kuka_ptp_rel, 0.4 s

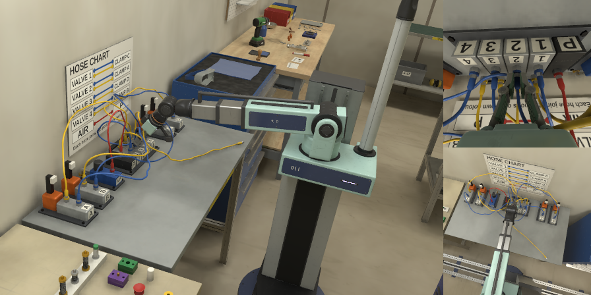R joints 84 84 81 81 -4 -50 7, 112 -742 89, 0 -56 -83, 100 1 0, 11. Torso joints 706. Base. Camera 1712 34 1020, -86 -22 -46, -30 94 12

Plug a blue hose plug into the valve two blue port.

PTP_REL {A1 -0.04, A2 -0.62, A3 -1.0, A4 -1.0, A5 -0.31, A6 1.53, A7 0.13}
GRIP(0.0)
